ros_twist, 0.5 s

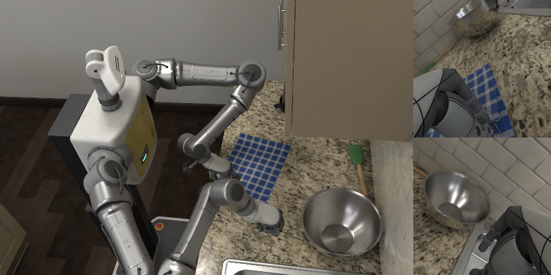R 581 -243 211, 0 0 -100, 100 -1 0, 17, tips 15 27 134, 16 74 135, 7 47 81, -11 43 71. L 376 33 38, 2 0 -100, -100 6 -2, 0, tips 16 -37 134, 18 -54 135, 7 -47 73, -11 -44 65. Camera 660 -923 1409, -21 64 -74, 98 18 -13

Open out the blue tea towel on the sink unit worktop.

right_twist: {linear: {x: 0.000, y: 0.000, z: 0.000}, angular: {x: 0.00, y: 0.00, z: 0.00}}
right_gripper: {position: 0.017}
right_thumb: {thumb_x: 0.000, thumb_y: 0.000, thumb_z: 0.000}
right_index: {index_x: 0.000, index_y: 0.000, index_z: 0.000}
right_middle: {middle_x: 0.000, middle_y: 0.000, middle_z: 0.000}
right_ring: {ring_x: 0.000, ring_y: 0.000, ring_z: 0.000}
left_twist: {linear: {x: 0.115, y: 0.069, z: 0.068}, angular: {x: 0.00, y: 0.00, z: 0.00}}
left_gripper: {position: 0.000}
left_thumb: {thumb_x: 0.000, thumb_y: 0.000, thumb_z: 0.001}
left_index: {index_x: 0.000, index_y: -0.002, index_z: 0.002}
left_middle: {middle_x: 0.000, middle_y: 0.000, middle_z: 0.005}
left_ring: {ring_x: 0.000, ring_y: 0.000, ring_z: 0.005}
